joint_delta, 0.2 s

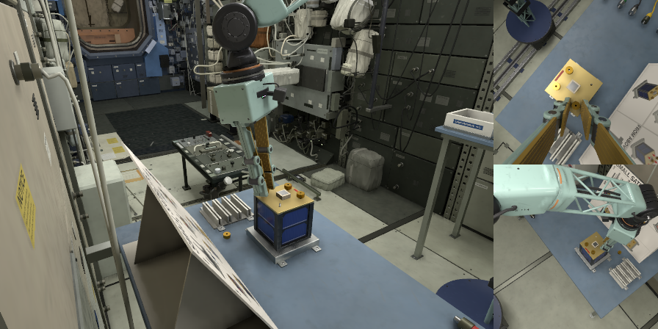R joints 21 55 67 4 68 -143, 899 -309 975, -13 13 -98, 86 50 -5, 25. Torso joints 152. Camera 1262 250 1327, -45 -79 -42, -87 50 -1

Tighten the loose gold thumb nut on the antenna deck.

R500502495500505475500
